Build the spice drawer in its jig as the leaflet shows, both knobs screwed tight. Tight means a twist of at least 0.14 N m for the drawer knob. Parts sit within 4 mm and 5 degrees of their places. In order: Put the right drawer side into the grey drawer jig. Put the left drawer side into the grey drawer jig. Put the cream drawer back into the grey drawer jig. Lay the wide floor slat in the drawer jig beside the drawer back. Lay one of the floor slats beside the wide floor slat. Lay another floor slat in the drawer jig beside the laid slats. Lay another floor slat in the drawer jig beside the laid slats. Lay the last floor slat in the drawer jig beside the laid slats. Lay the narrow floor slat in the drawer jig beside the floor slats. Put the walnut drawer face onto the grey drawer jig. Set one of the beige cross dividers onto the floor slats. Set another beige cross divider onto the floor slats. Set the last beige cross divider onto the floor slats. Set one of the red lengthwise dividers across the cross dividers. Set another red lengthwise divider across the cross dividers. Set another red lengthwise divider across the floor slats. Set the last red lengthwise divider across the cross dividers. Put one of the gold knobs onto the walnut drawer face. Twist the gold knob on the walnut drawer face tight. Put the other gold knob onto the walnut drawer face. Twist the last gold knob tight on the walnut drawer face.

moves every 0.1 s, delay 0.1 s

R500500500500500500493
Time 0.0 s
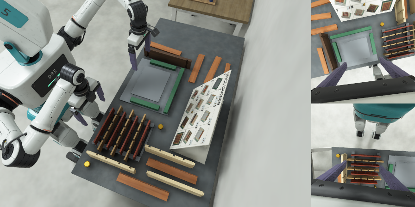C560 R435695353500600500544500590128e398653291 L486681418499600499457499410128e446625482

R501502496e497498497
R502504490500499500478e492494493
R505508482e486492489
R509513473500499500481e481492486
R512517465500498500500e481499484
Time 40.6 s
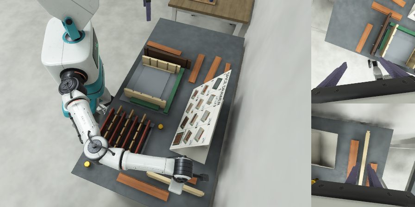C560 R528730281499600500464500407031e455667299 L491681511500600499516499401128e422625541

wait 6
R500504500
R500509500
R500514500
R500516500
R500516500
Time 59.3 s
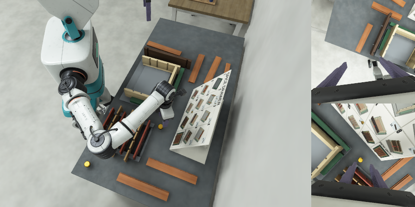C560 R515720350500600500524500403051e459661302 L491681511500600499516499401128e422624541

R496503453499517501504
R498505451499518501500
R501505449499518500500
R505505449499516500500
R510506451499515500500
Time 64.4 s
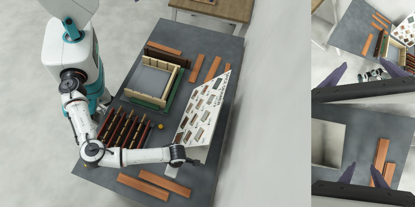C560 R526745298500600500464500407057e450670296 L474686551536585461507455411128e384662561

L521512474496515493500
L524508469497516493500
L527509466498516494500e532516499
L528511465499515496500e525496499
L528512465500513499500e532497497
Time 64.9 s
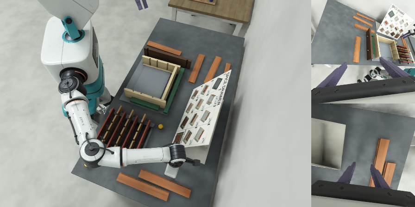C560 R526745298500600500464500407057e450669296 L486692536533577445476450417128e401679562

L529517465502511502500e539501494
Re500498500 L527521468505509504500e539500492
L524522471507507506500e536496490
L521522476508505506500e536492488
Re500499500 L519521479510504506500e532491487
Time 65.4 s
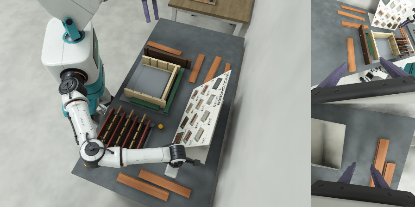C560 R526745298500600500464500407057e450669296 L500702518517582445462454420128e421678558

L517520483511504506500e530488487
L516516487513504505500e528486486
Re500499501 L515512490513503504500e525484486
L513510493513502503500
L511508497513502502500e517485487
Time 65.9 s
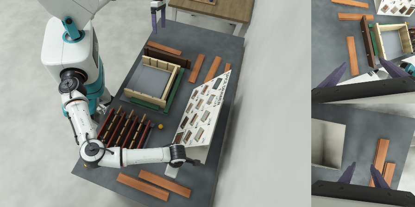C560 R526745298500600500464500407057e450669296 L510711509503593463460467415128e438671551

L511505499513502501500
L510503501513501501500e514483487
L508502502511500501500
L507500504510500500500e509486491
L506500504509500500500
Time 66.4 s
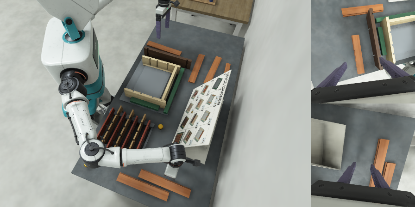C560 R526745298500600500464500407057e450669296 L515714509499599485458486410128e447663543

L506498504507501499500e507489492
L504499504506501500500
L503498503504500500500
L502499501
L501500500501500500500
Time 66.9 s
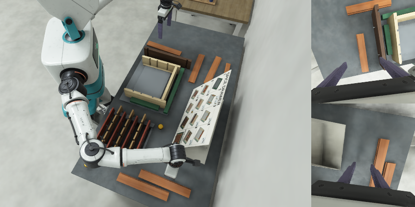C560 R526745298500600500464500407057e450669296 L518714511499600498458498409128e450659540

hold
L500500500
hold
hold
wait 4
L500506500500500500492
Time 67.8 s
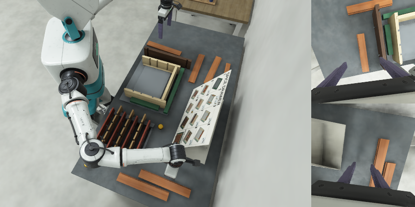C560 R526745298500600500464500407057e450669296 L518714511499600499458499409128e450659539

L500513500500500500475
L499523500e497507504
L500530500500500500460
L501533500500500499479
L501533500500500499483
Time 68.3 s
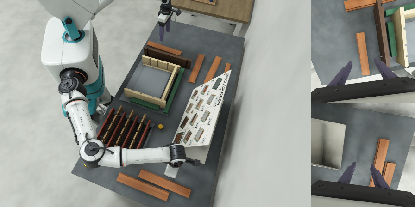C560 R526745298500600500464500407057e450669296 L518725511499600499458499409086e450662540

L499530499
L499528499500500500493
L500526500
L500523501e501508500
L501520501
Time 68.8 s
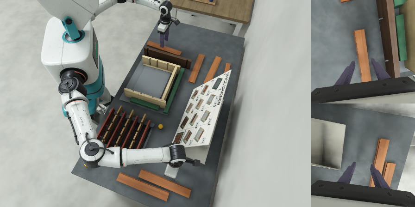C560 R526745298500600500464500407057e450669296 L518741511499600499458499409064e450669541

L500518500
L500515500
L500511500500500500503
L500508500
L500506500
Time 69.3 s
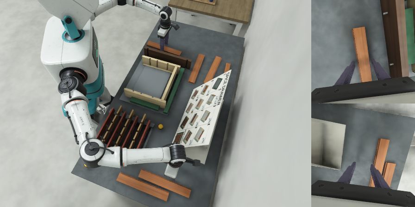C560 R526745298500600500464500407057e451668296 L518749511499600499458499409064e450673541

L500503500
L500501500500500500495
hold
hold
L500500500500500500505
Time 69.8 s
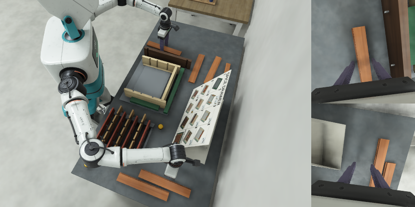C560 R526745298500600500464500407057e451668296 L518750511499600499458499409062e450674541

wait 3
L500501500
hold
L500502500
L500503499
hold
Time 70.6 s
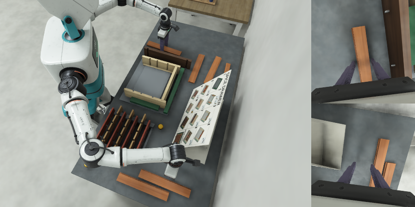C560 R526745298500600500464500407057e451668296 L518751511499600499458499409062e450674541

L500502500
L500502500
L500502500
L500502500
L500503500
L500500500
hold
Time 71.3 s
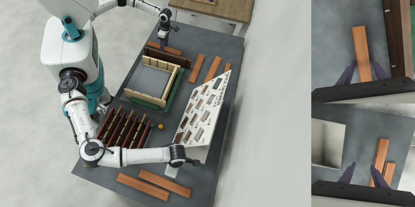C560 R526745298500600500464500407057e451668296 L518751511499600499458499409062e450674541

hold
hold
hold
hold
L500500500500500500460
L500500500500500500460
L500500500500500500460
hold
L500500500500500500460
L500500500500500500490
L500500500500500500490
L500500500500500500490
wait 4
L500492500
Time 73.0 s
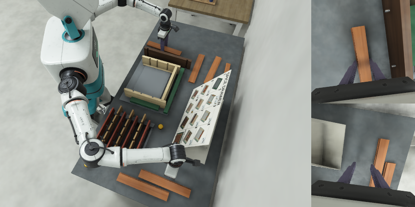C560 R526745298500600500464500407057e451668296 L518751511499600499458499409048e450674541

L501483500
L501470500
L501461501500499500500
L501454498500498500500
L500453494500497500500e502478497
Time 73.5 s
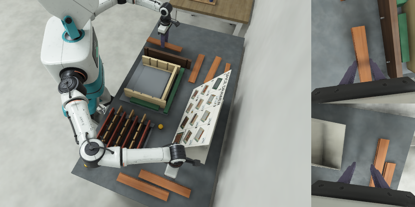C560 R526745298500600500464500407057e451668296 L519740511500600499458499409048e450670541

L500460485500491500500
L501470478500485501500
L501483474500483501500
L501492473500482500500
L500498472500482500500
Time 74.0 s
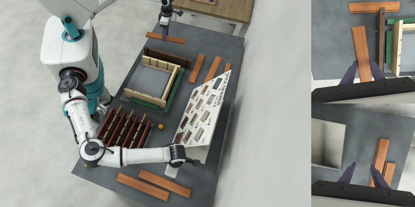C560 R526745298500600500464500407057e451668296 L519721501500600499480499402048e454661536

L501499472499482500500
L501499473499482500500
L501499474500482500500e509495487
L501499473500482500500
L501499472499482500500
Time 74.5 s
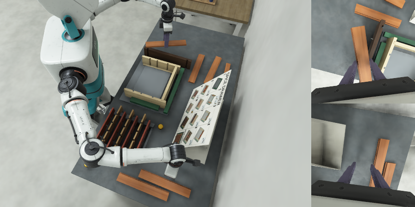C560 R526745298500600500464500407057e451668296 L520720487500600499511499401048e459660530

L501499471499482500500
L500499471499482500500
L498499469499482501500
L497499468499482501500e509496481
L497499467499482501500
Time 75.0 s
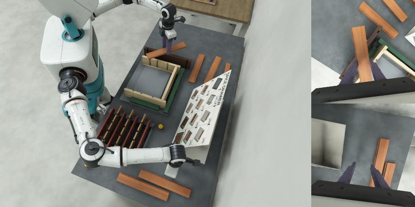C560 R526745298500600500464500407057e451668296 L521720469499600498548498412048e465659520

L497498466498482501500
L495499465497482502500
L493501464497483502500
L492501463497483502500
L491500462496482503500e506498481
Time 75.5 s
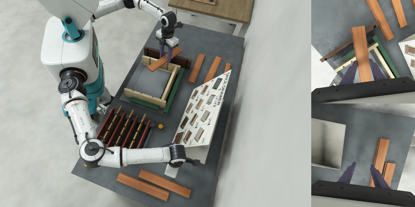C560 R526745298500600500464500407057e451668296 L519719453498600494572497431048e469659511

L491500463496483503500
L491500465497485502500
L492500468497487502500
L493501473497488502500
L495506479497491502500
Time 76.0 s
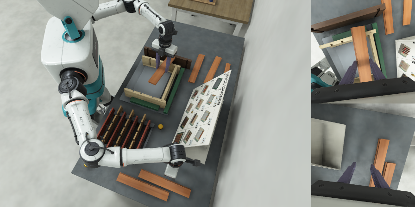C560 R526745298500600500464500407057e451669296 L515719433496599488589498455048e471659501

L496511485498494501500
L498511492499496500500
L499509497
L500505500
hold
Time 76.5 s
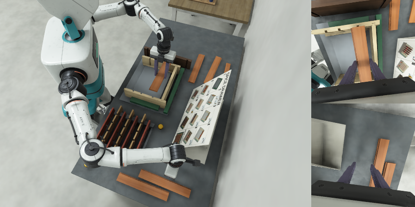C560 R526745298500600500464500407057e451669296 L513724426496599484594498466048e472662499

hold
hold
hold
L500500500
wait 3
L499500500
L498500499500500501500
L498501499
L498502499501501501500
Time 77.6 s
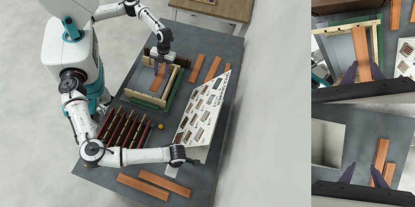C560 R526745298500600500464500407057e451669296 L512724426495599484594499465048e472662499

L498503499
L499504499500500500500
L500505500
L500506500
L500506500
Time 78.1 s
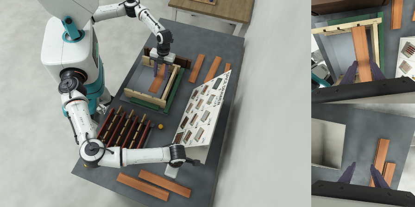C560 R526745298500600500464500407057e451669296 L512727426495599485594500465048e473663498

L500506500
L500506500
L500505500e500499500
L500505500
L499505499
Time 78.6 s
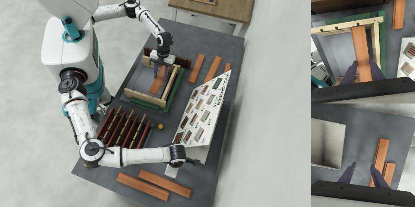C560 R526745298500600500464500407057e451669296 L512730426495599485594500465048e473664498

L499506500
L500505500
L500505500
L500506500
L500506500
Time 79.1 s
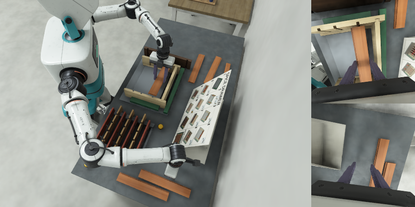C560 R526745298500600500464500407057e451668296 L512733426495599485594500465048e473665498

L500506501
L500506501
L500505500
L500505500
L500506500
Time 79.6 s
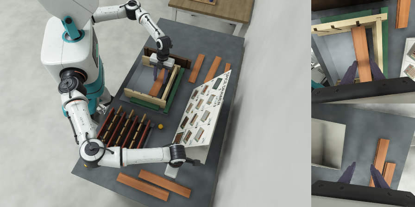C560 R526745298500600500464500407057e451668296 L512736426495599485594500465048e473667499

L500506500501500500500
L500506500502500499500
L500506499503500499500
L500505499503500499500
L500505500503500499500
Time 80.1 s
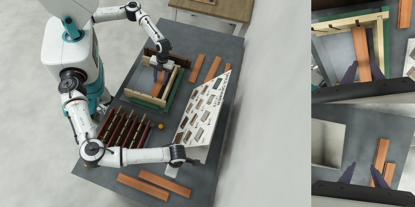C560 R526745298500600500464500407057e451668296 L512740426496599489594500465048e473668496

L500505500503500498500
L500505500503500498500
L500505500503500499500
L500506500504500499500
L499506499504500499500
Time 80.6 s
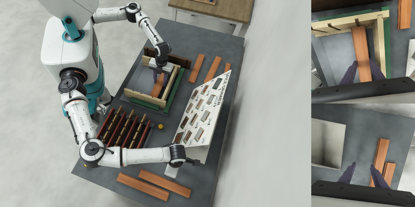C560 R526745298500600500464500407057e451668296 L512742426498600494594500465048e474668494

L499505499503500499500
L500505499502500499500
L500498500500500500500
hold
hold
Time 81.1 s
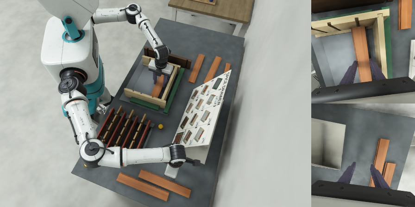C560 R526745298500600500464500407057e451668296 L512743426499600498594500465048e474668492

hold
hold
hold
L500500499501500499500
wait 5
L500502500
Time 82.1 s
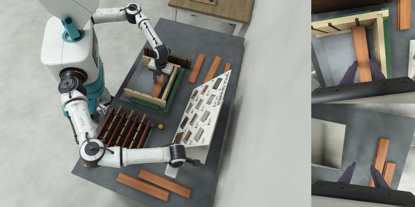C560 R526745298500600500464500407057e451668296 L512743426500600499594499465048e474668492

L500503500
L500504500501500500500
L501504500
L501504500
L500504501
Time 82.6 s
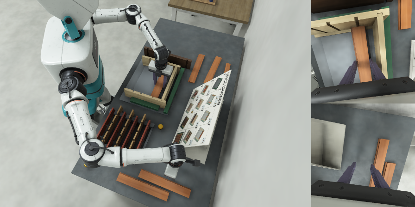C560 R526745298500600500464500407057e451668296 L512745426500600500594500465048e474669491

L500503501
L501502501
hold
L500502500
hold
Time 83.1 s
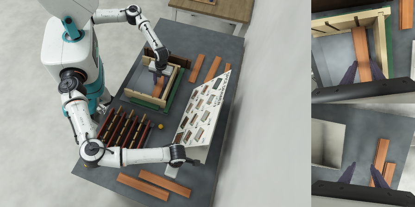C560 R526745298500600500464500407057e451668296 L512746426500600500594500465048e474669491

L500500500
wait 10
L500500500500500500514
L500500500500500500507
hold
hold
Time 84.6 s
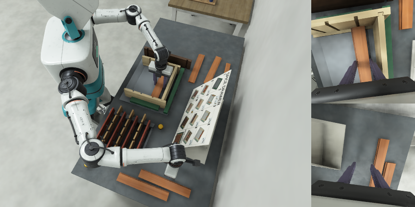C560 R526745298500600500464500407057e451668296 L512746426500600500594500465048e474670491

hold
hold
hold
hold
L500495500
L498490501
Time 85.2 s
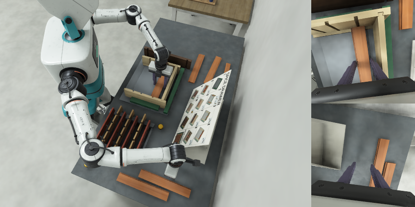C560 R526745298500600500464500407057e451668296 L512746426500600500594500465055e474670491

L491489503
L482491506
L477494508
L475497509
L477500509
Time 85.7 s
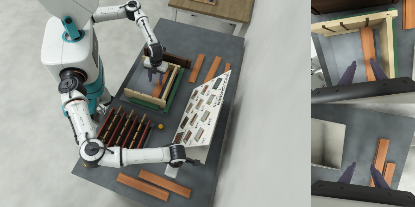C560 R526745298500600500464500407057e451668296 L504742429501600499594499465055e473667497

L480503508
L486507506
L491510503
L496510501
L499507501
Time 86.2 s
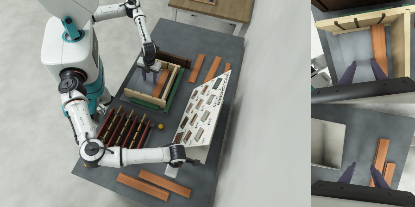C560 R526745298500600500464500407057e451668296 L496745432500600500594500465055e472667503

L501504501
hold
hold
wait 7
L502500499
L503500499e500497498
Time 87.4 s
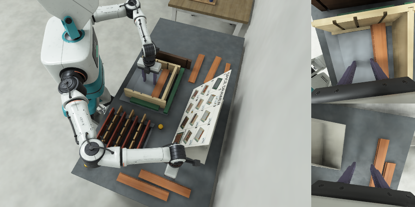C560 R526745298500600500464500407057e451668296 L496746432500600500594500465055e472668503

Re500500500 L503501498
L504500498
L504500498
L504501498
L505500498
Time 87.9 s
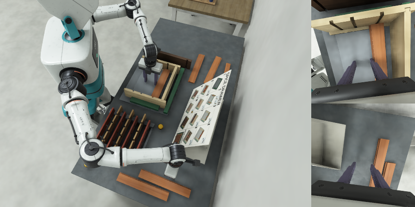C560 R526745298500600500464500407057e451668296 L498746431500600500594500465055e472667502

L505500498
L505500498
L505500498
L506500498
L506500498
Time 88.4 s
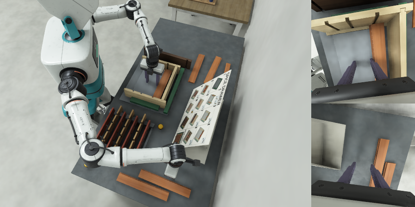C560 R526745298500600500464500407057e451668296 L501746430500600500594500465055e473668500

L505500499
L504500499
L503500499
L503500498
L503500499
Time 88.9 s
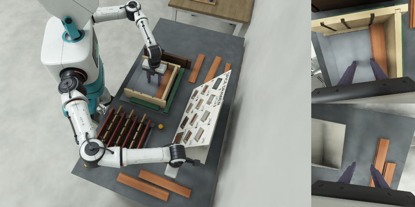C560 R526745298500600500464500407057e451668296 L503746430500600500594500465055e473668498

L502500499
L501500499
L501500499
hold
L502501499
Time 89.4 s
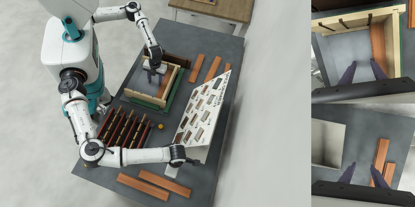C560 R526745298500600500464500407057e451668296 L504746429500600500594500465055e473668497

L502500499
L503500499
L500500500
hold
hold
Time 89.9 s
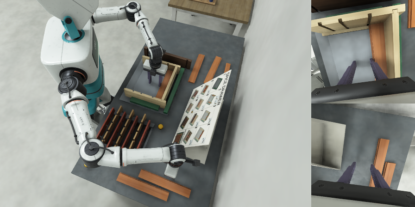C560 R526745298500600500464500407057e451668296 L504746429500600500594500465055e473668497

hold
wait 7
R501500494 L496495502
R502500488 L493487503
R503499485 L494474502
R503499484 L497462501
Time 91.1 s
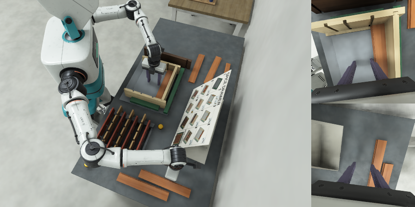C560 R526745294500600500464500407057e451669297 L503742430500600500594500465055e473667499

R503500484 L497455502
R502500484 L497453504500501500500
R502500484 L494456513500505500500e493476512
R503500484 L490463525500510501500
R503500484 L487477536500514501500
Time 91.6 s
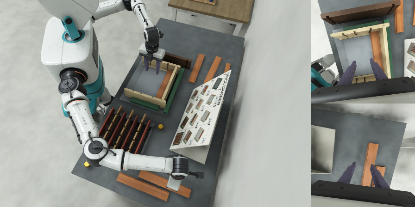C560 R528745285500600500464500407057e453669298 L500719434501600499592499460055e471656502

R503500485 L485489543500517500500
R502500486 L483495546501518500500
R501500489 L482497546501518501500
L483498545500518501500e477502540
L484497544500518501500
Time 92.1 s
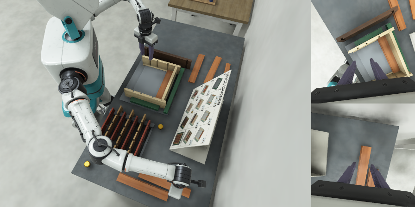C560 R529745278499600500464500407057e457669300 L491713457501600499574499433055e461654524

R500499500 L484496544501518501500
R500500499 L485497543501518501500
L486497542501518500500
L486498542500518500500
L485498542500518501500
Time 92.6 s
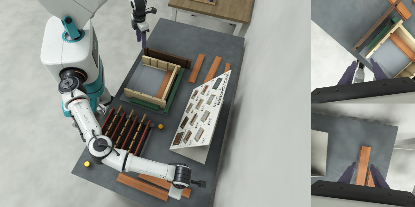C560 R529745278500600500464500407057e457669300 L481711482501600498544498410055e442658547

L485498542501518501500
L484498542501518500500
L484497542501518500500
L483497543501518501500
L484497543501518501500
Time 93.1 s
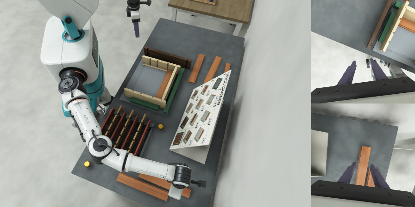C560 R529745278500600500464500407057e457669300 L473710503501600498515498401055e425662557

L486498543500517500500
L488499541500516500504
L488498537501514500500
L488497533501513500500
L490498528501511500500
